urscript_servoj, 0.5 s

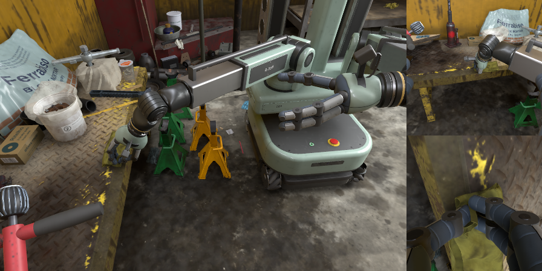R joints 54 95 177 -25 -67 45, 387 -797 467, -5 -60 -80, -7 -80 60, 0, tips 0 -9 146, 12 2 147, -12 2 148. L joints -29 106 244 77 -81 19, 540 -370 760, -27 -95 -18, -96 28 0, 126, tips 0 75 145, 12 -74 147, -12 -74 147. Torso joints 106. Camera 916 -546 1024, -73 3 -68, 8 100 -4
servoj([0.9413, 1.6502, 0.177, -0.4430, -1.1714, 0.7922]) # right
rq_move(255) # right
set_thumb([0.000, -0.009, 0.146]) # right
set_index([0.012, 0.002, 0.147]) # right
set_middle([-0.012, 0.002, 0.148]) # right
servoj([-0.5053, 1.8567, 0.244, 1.3353, -1.4100, 0.3243]) # left
rq_move(0) # left
set_thumb([0.000, 0.075, 0.145]) # left
set_index([0.012, -0.074, 0.147]) # left
set_middle([-0.012, -0.074, 0.147]) # left
set_torso([0.106])

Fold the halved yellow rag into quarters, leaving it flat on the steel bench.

servoj([1.0046, 1.6912, 0.224, -0.2220, -1.3859, 0.6460]) # right
set_thumb([0.000, 0.004, 0.140]) # right
set_index([0.012, -0.008, 0.142]) # right
set_middle([-0.012, -0.008, 0.142]) # right
